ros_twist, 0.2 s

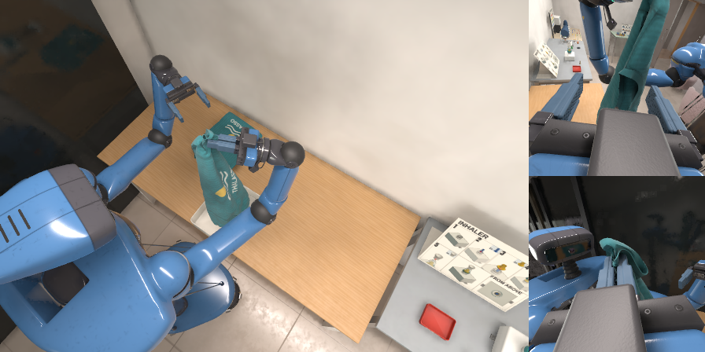R 416 -125 1669, -56 80 22, 82 57 0, 7. L 516 82 1526, -26 -96 -9, -97 26 0, 94. Base. Camera 168 -511 2388, 32 27 -91, 63 -78 0

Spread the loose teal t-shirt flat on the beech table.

right_twist: {linear: {x: 0.000, y: 0.000, z: 0.000}, angular: {x: 0.00, y: 0.00, z: 0.00}}
right_gripper: {position: 0.006}
left_twist: {linear: {x: 0.000, y: 0.000, z: 0.000}, angular: {x: 0.00, y: 0.00, z: 0.00}}
left_gripper: {position: 0.094}
cmd_vel: {linear: {x: 0.000, y: 0.000}, angular: {z: 0.00}}
